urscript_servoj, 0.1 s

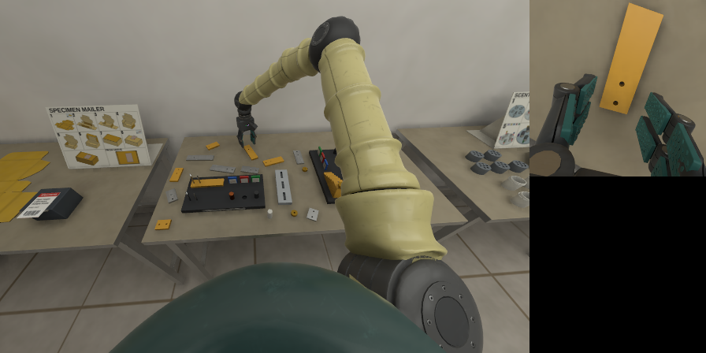R joints 118 25 23 76 -42 -53 19, 895 -336 53, 0 0 -100, 2 100 0, 58. Torso joints 655. Base. Head -28 47. Camera 120 -38 653, 60 -32 -73, -47 -88 0
servoj([2.0674, 0.4437, 0.4055, 1.3185, -0.7297, -0.9312, 0.3250])
rq_move(123)
set_torso([0.655])
set_base([0.000, 0.000, 0.0000])
set_head([-0.4882, 0.8241])

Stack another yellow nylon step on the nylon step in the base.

servoj([2.0670, 0.4441, 0.4048, 1.3208, -0.7300, -0.9289, 0.3257])
set_base([0.000, 0.000, 0.0002])
set_head([-0.4868, 0.8238])
